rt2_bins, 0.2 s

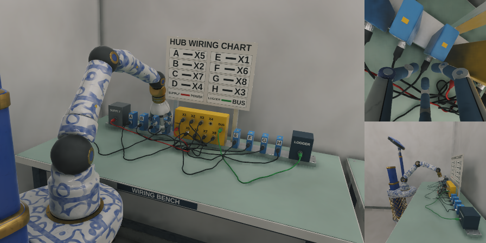R 670 143 73, 31 7 -95, 21 -98 -1, 29, tips 0 -23 146, 19 12 146, -19 11 146. Base. Camera -432 -661 545, 81 51 -31, 55 -83 6

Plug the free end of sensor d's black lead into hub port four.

0 120 126 146 128 128 128 202 128 129 128 128 128 128 129 128 128 128 128 128
